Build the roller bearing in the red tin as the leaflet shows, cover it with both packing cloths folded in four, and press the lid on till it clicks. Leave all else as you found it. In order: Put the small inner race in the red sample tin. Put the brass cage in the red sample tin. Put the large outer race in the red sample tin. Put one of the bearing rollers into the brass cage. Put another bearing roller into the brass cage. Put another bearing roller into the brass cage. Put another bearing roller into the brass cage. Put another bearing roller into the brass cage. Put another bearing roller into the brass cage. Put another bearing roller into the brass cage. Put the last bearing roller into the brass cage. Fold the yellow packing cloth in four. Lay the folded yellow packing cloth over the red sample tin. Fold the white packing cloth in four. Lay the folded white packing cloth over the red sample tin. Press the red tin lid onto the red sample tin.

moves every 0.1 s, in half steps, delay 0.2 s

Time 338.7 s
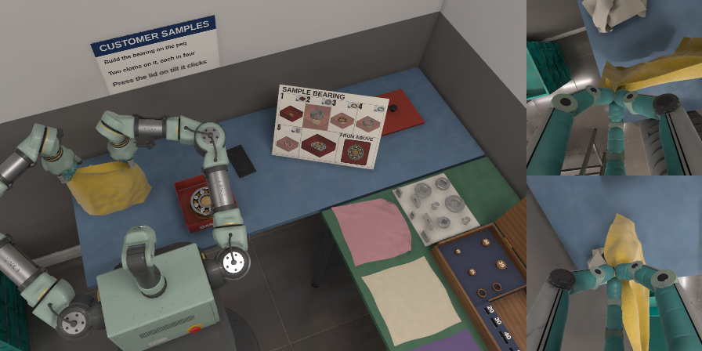C558 R389821465493598517452512413004t500491644i509504644m491506644e462775451 L344815448493598517582496557000t500508643i509496644m494499643e314765377

R510542480 L511530481496500499500
R515538465494500498500 L514532467494500498500
R521534450494500498500 L521534450494500498500
R523532438494500498500 L523534438494500498500
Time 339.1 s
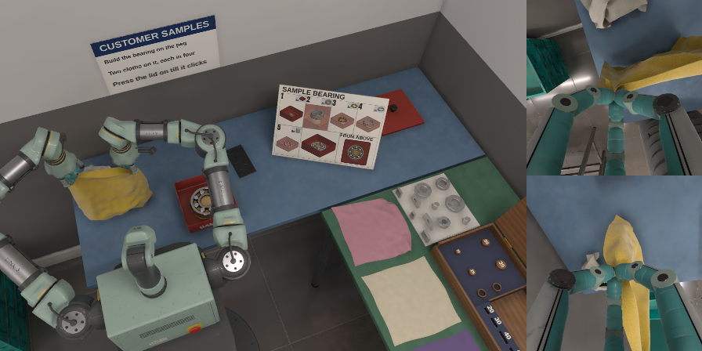C558 R389830464494599514452510413004t500491644i509504644m491506644e463781454 L345821447494599514582497557000t500508643i509496644m494499643e312768378

R525534432494500498500 L526536431494500498500
R526536429494500498500 L526538429494500498500
R526538435494500498500 L525540432494500498500
R524540441494500498500 L524542436494500498500
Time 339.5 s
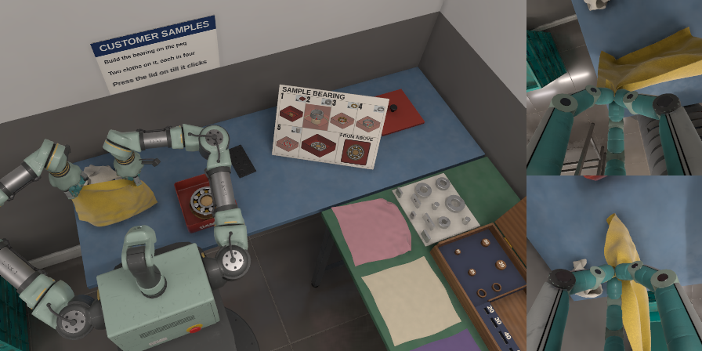C558 R392835455495599512452508412004t500491644i509504644m491506644e465784455 L348827438495599511582497558000t500508643i509496644m494499643e309771375

R522542446494500498500 L522542442494500498500
R521542448492500497500 L520542446492500497500
R519542449 L519542447
R518542451494500498500 L521542450494500498500
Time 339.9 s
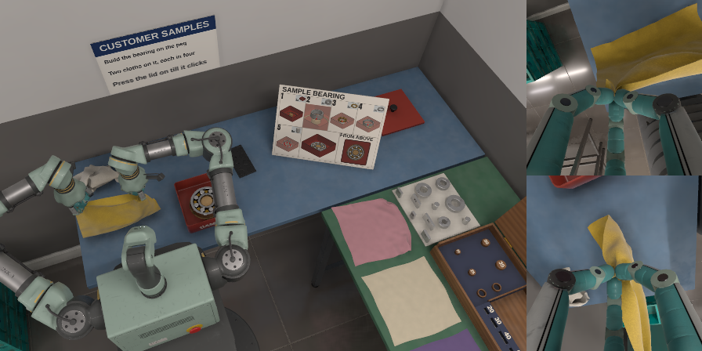C558 R396843444496600508453506412004t500491644i509504644m491506644e466790457 L352835426497600508582498558000t500508643i509496644m494499643e304776372

R518542451494500498500 L520542452494500498500
R517540453494500498500 L519540454494500498500
R517538455494500498500 L518538458494500498500
R517536459494500498500 L517536459494500498500
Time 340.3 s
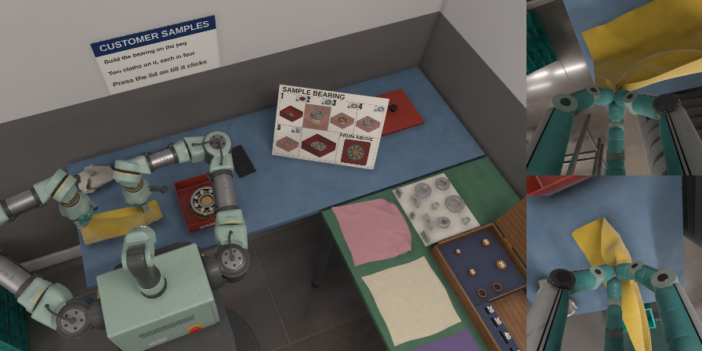C558 R399850436498600505452503412003t500491644i509504644m491505644e466796458 L355842418498600505582499558000t500508643i509496644m494499643e302780371

R516536461 L514534462
R515532465496500499500 L513532464496500499500
R514530467496498499500 L512528468496500499500
R513526471 L512526473
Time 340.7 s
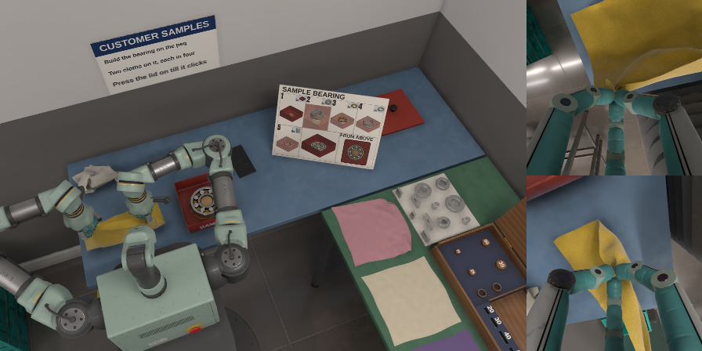C558 R401856430499600502452502412003t500491644i509504644m491505644e465800458 L358848412499600502582499558000t500508643i509496644m494499643e301783371

R511524476496500499500 L511522476
R510518480 L510518480497500501500e499504504
R507512488 L506510485
hold
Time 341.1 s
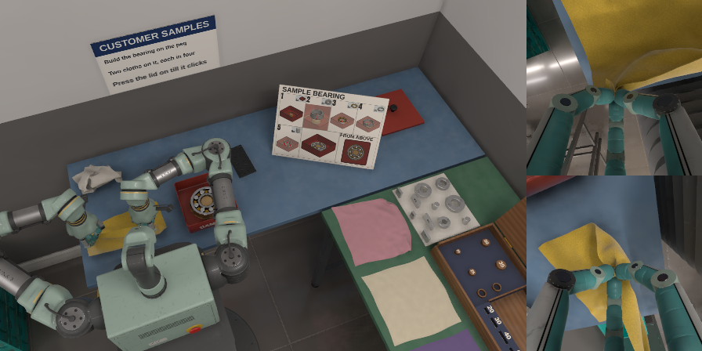C558 R403862424500600500453500412003t500491644i509504644m491505644e464806459 L359854407500600501582500558000t500508643i509496644m494499643e300786371

hold
hold
hold
hold
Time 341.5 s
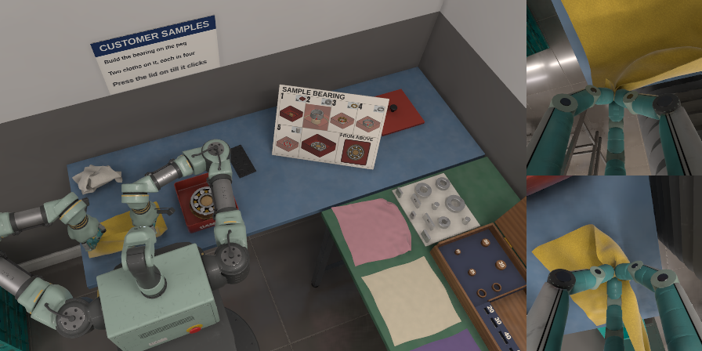C558 R404863423500600500453500412003t500491644i509504644m491505644e464806459 L360855406499600500582501558000t500508643i509496644m494499643e300786371

hold
R500498500
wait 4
R500498504 L498498506
R497500509502500501500 L495500513502500501500
R494502515504500501500 L490502520504500501500
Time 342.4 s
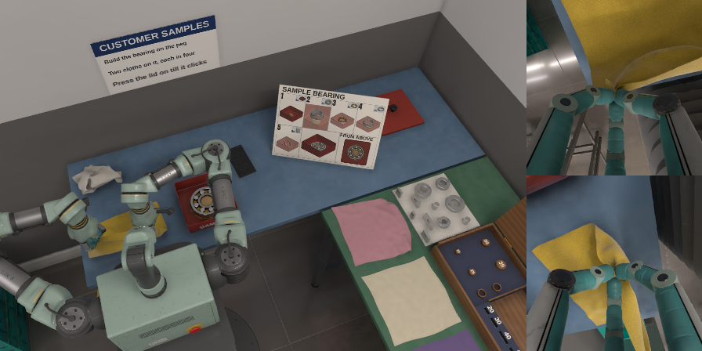C558 R403863423500600500453500412003t500491644i509504644m491505644e464806459 L360855406499600500582501558000t500508643i509496644m494499643e300786371

R491504518506500502500 L489504524
R490504520506500502500 L488504527506500502500
R489506524506500502500 L484506530506500502500
R488508527508500503500 L483510534508500503500
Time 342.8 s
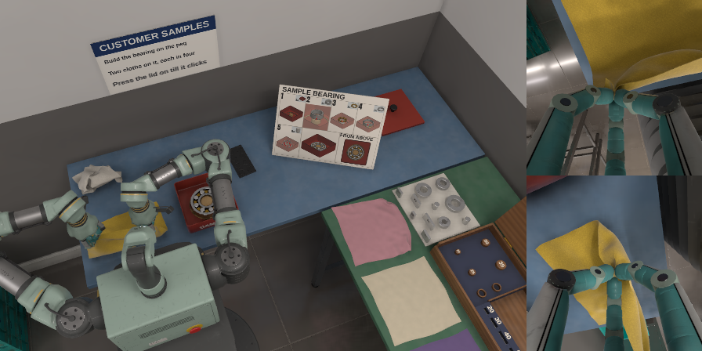C558 R402864426499600501453501412003t500491644i509504644m491505644e464806459 L358855409499600501582500558000t500508643i509496644m494499643e300786371

R488510527508500503500 L480512535508500503500
R485512529508500503500 L480516537508500503500
R484514530508500503500 L479518539509500503500
R484516530509500503500 L478522541509500503500
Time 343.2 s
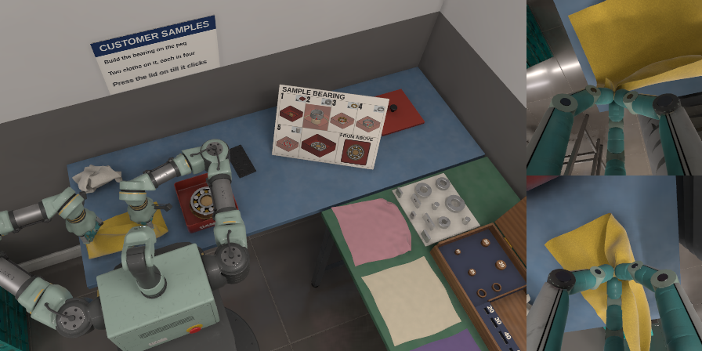C558 R400865430498600505453503412003t500491644i509504644m491505644e464806458 L355857415498600504582499558000t500508643i509496644m494499643e300787372

R484518530509500503500 L478526541509500503500
R484520530509500503500 L480530542509500503500
R483524530509500503500 L481534540509500503500
R484526530509500503500 L482536538509500503500
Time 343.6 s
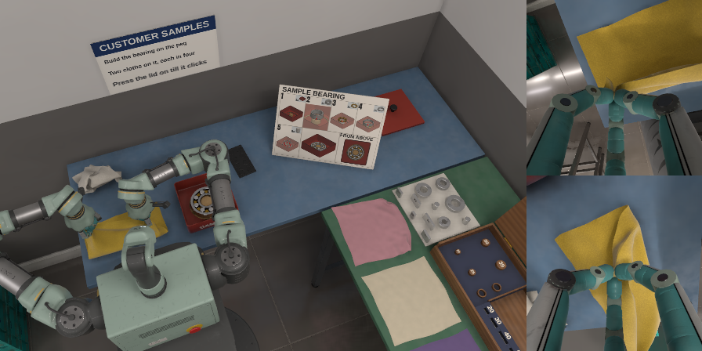C558 R396868436496599510453507412003t500491644i509504644m491505644e462807458 L350862423496599510582497558000t500508643i509496644m494499643e300791373

R486526527509500503500 L481538534509500503500
R487524525509500503500 L483538530509500503500
R488526521509500503500 L484538526509500503500
R490528520508500503500 L487538523508500503500
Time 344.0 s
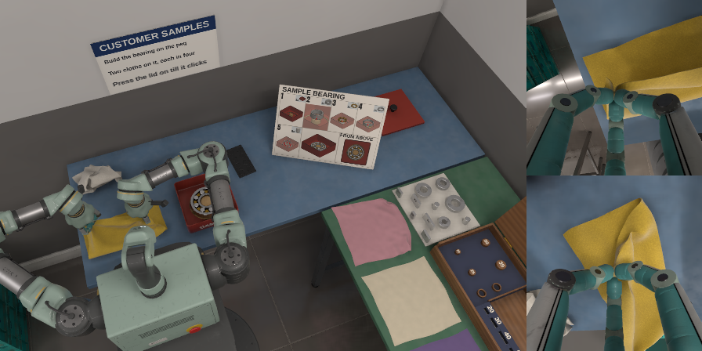C558 R393873442494599515452511413003t500491644i509504644m491505644e461809458 L347869430494599515582496557000t500508643i509496644m494499643e300795374

R490528520508500503500 L488538521508500503500
R493528519508500503500 L490538520508500503500
R494526517508500503500 L492536516507500505500
R493524512 L495534513507500505500
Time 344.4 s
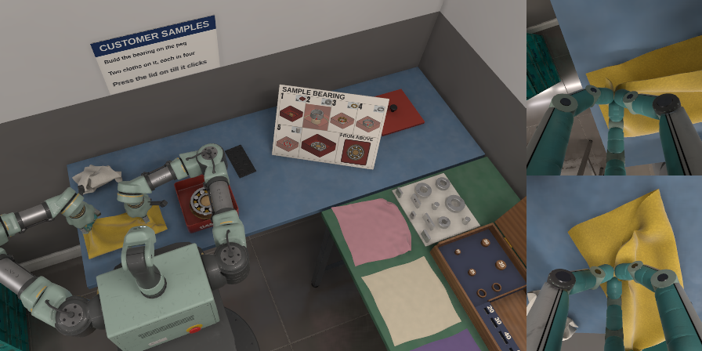C558 R391877445493598519452513413003t500491644i509504644m491505644e460812458 L344874433493598518582495557000t500508643i509496644m494499643e300799375

R494520511505500504500 L495530509
R497518508506500502500 L497526508506500502500
R498514506 L498520506
R499510502 L499512504
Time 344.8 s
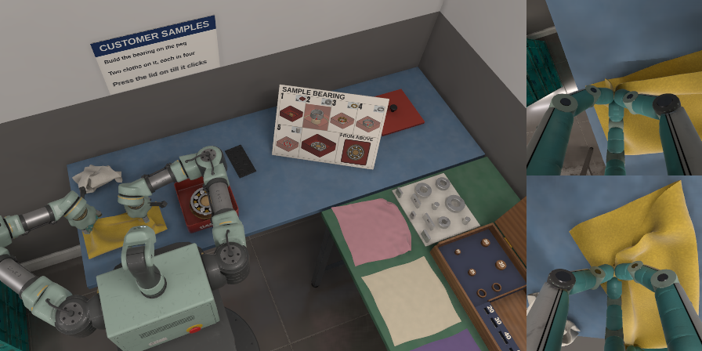C558 R389882448492597522452516414003t500491644i509504644m491505644e460815458 L343881436491597522582495557000t500508643i509496644m494499643e300803376

L500504500502500501500
hold
hold
hold
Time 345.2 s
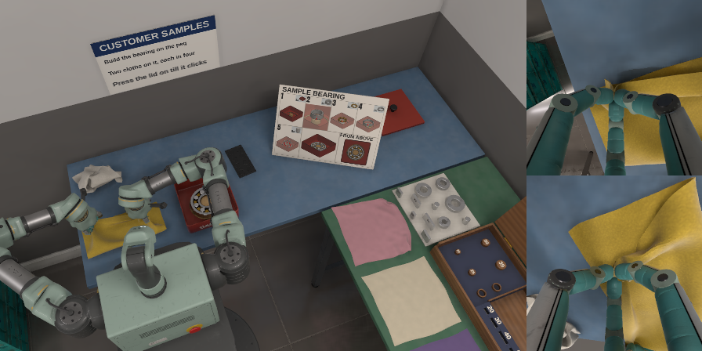C558 R389884448491597524452517414003t500491644i509504644m491505644e459816457 L342884437491597524582494557000t500508643i509496644m494499643e300805377

hold
R503502503 L500502500
R504506506 L500506500
R505510508 L497510501
R505510508 L498510499m518507488
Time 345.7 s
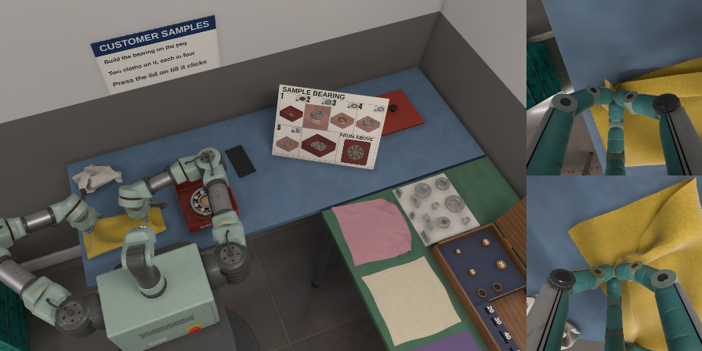C558 R389884449491597524452517414003t500491644i509504644m491505644e459816457 L342884437491597524582494557000t500508643i509496644m494499643e300805376

Rt500508496i486493492m514492491 L498506499t500492496i486507492m512504493
Rt500499500i497499499m503498498 Lt500501501i497501499m501498500
Rt500493502i505504502m496502501 Lt500508503i505496502m493493503
Rt500493502i506504502m495503502 Lt500509503i506496502m491492503
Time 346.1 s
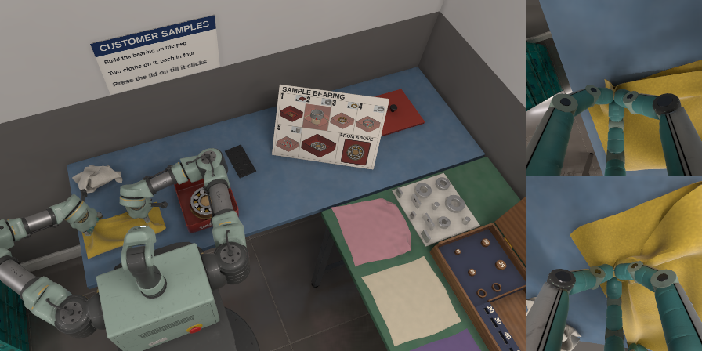C558 R389886450491597524452517414004t500491644i509504644m491505644e460817457 L342886437491597524582494557000t500509644i509496644m494499643e300806377

Rt500494502i507505502m494503502 Li507496502m492493503
Rt500494501i507504501m494504501 Lt500505500i505497501m494496501
Rt500491501i509505501m491505501 Lt500509500i509495501m491495501
R501494498t500496500i504502500m496502500 L503494499t500504500i503498500m497498500
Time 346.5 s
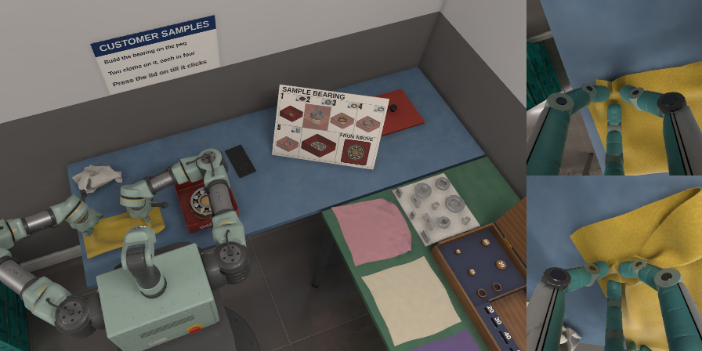C558 R389886450491597524452517414018t500483646i514508646m485508646e460818457 L341886437491597524582494557018t500517647i515492646m485491646e300806376

Rt500491500i509505500m491505500 Lt500510500i509495500m491495500
R501492498t500497500i505503500m497502500 L503490499t500503500i503498500m497498500
R503486499t500490500i510506500m491505500 L503486499t500511500i510494500m490494500
R503480499t500490500i510506500m491505500 L504478500t500510500i510494500m490495500
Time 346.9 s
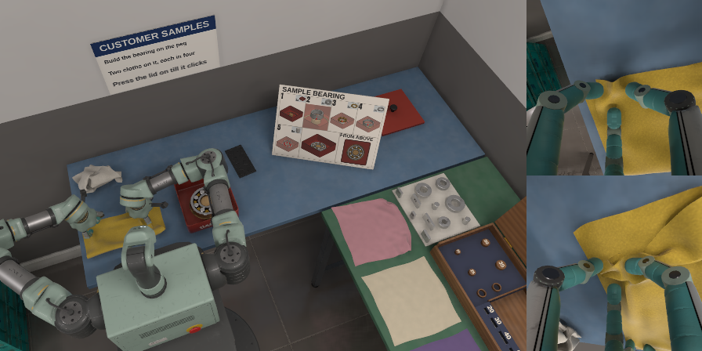C558 R389886450491597524452517414032t500476647i520512646m479512647e460817457 L341886437491597524582494557032t500524647i520488646m480488647e300806376

R503466499t500491500 L504466500
R503456497 L504454500
R503442497i501501500 L503444499
R503438497 L503438497
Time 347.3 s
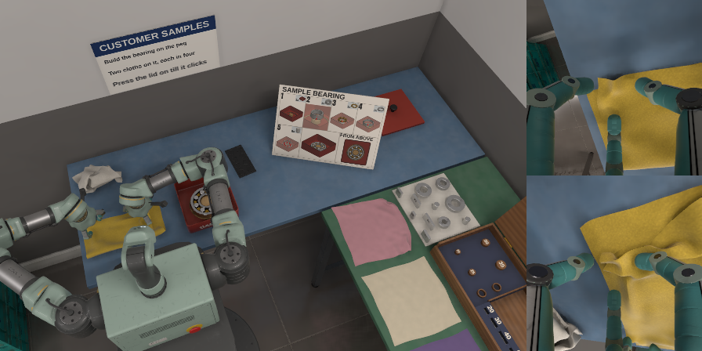C558 R389884450491597524452517414055t500464647i531518646m469518647e460816458 L342883437491597524582494557056t500536647i531482647m469482647e300805376

R503436499 L503438499
R503442499 L503442499
R504452500 L503452499
R504464500 L503464499
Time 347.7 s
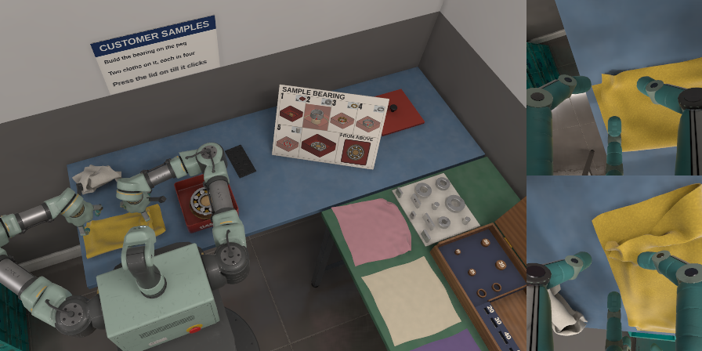C558 R389874450491597524452517414059t500463647i533519646m468518647e460809458 L342874437491597524582494557059t500537647i533481647m467482647e299799375

R503478499 L503478499
hold
hold
hold
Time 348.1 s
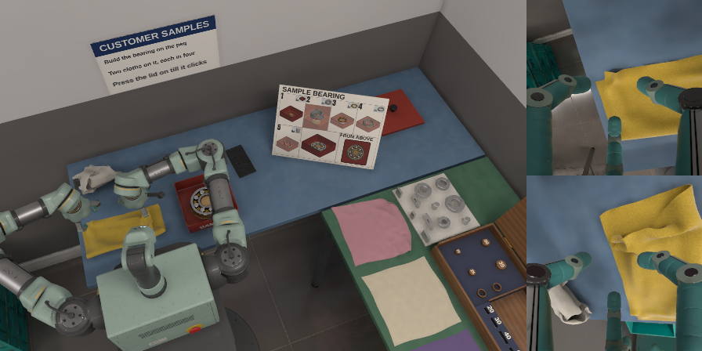C558 R389867450491597524452517414059t500463647i533519646m468518647e461804458 L342868437491597524582494557059t500537647i533481647m467482647e300795374

R503498499499500502500t500499500i501500500m499501500 L501498498498500499500
R501500496495500502500t500497500i503501500m497502500 L501502498
R500502496490500503500 L501506496494500498500
R498504493484498503500t500496500i503502500m497502500 L504512495492500497500
R497508490480498503500t500496500i504502500m496502500 L505516493487500495500
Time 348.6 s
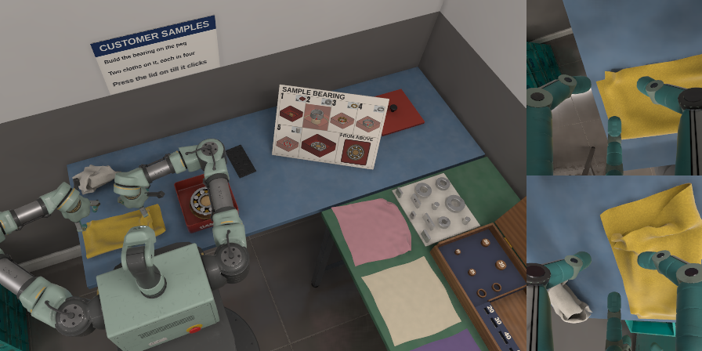C558 R389867450491597523452515414062t500461647i534519646m466520647e461805458 L341868437491597523582494557059t500537647i533481647m467482647e300796374

R496510488473498503500 L503522492485500494500
R497514486469498503500t500493500i506504500m494503500 L503528492481500493500
R495516485464498504500t500496500i503502500m497502500 L503532491479500492500
R493518485462498505500t500492500i507505500m493504500 L503532491477500492500
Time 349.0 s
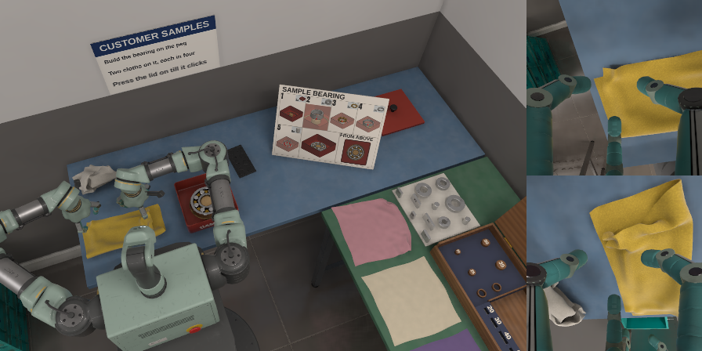C558 R388869448489599513452506412070t500457647i537521646m463521647e463808458 L342871436493598517582495557059t500537647i533481647m467482647e300797375

R493518485462498505500t500497500i503502500m497502500 L503532491477500492500
R493516485464498506500t500492500i508504500m492505500 L503532492483500494500
R494514487468498505500t500497500i503502500m496502500 L503536492488500498500e510516519
R496512488473498505500t500493500i506503500m494504500 L504534495
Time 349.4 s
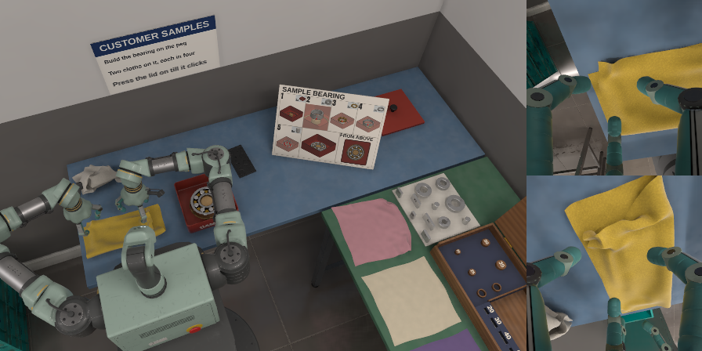C558 R387873445487599489454484413084t500450647i543525646m457525647e464817458 L342877435499600503582499558059t500537647i533481647m467482647e302800379

R496510492480498503500m496502500 L504530495
R500514494 L503522497500500500500
R500514496 L501516496
R502510494
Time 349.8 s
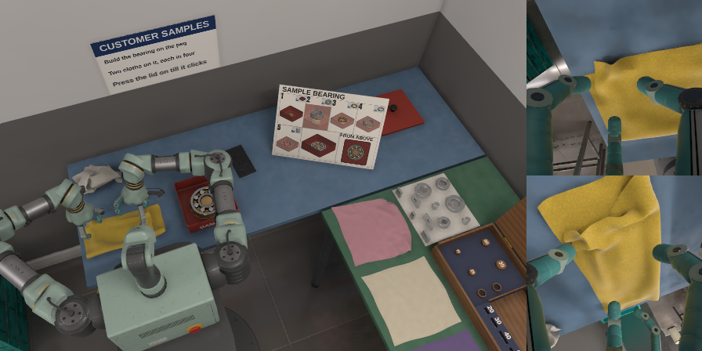C558 R385875443485595474455470416098t500443647i549528646m451529647e465822458 L342883434499600500582501558059t500537647i533481647m467482647e302803380

hold
hold
hold
L503498499
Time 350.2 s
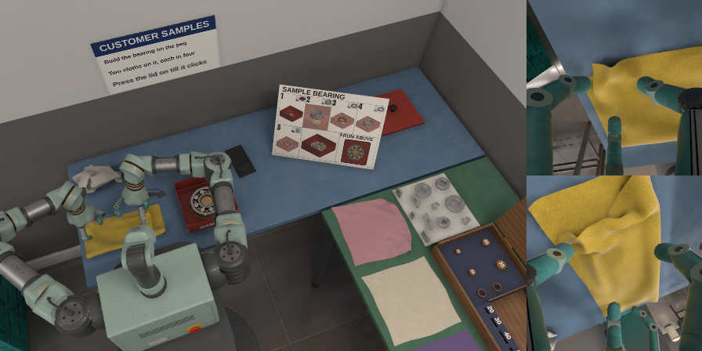C558 R385877442485595473455469416099t500442647i550529646m450529647e465823458 L342885434499600500582501558059t500537647i533481647m467482647e302804380

L503504499
L503510499
L503516499
L503516499
L503512499
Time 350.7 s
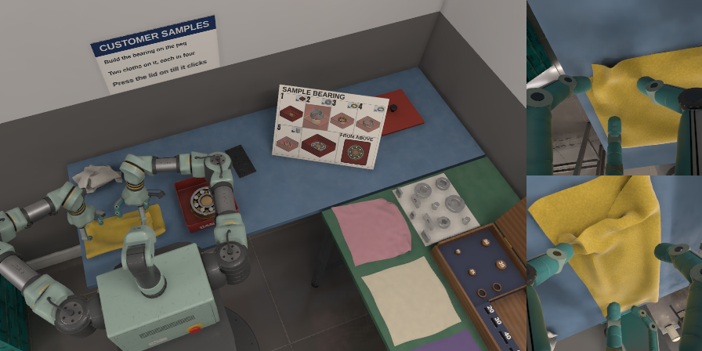C558 R385877442485595473455469416099t500442647i550529646m450529647e465823458 L342886434499600500582501558059t500537647i533481647m467482647e302805381

L503506499
L501504498
hold
L501502498t500501500
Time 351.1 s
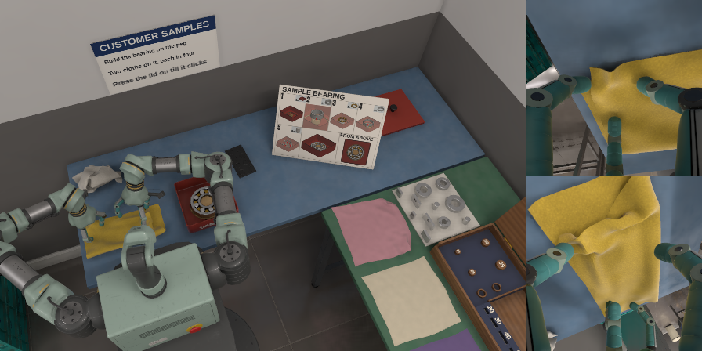C558 R385877442485595473455469416099t500442647i550529646m450529647e465823458 L342888434499600500582501558059t500537646i533481647m467482647e303806381

Lm501499500
L501502498500500500500
hold
Lt500501501
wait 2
Lm500500501
R502500501 L501500498
R502506501 Lt500502500
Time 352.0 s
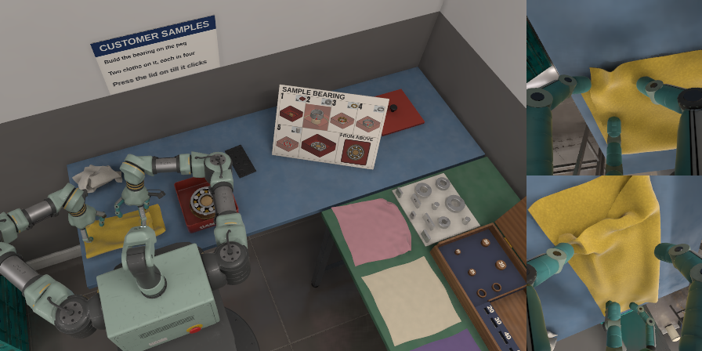C558 R385877442485595473455469416099t500442647i550529646m450529647e465823458 L342888434500600500582500558059t500537647i533481647m467481646e302806381

R502510501
R503512499 L503502499
R503512499
R503512499
R504514501 L501500498
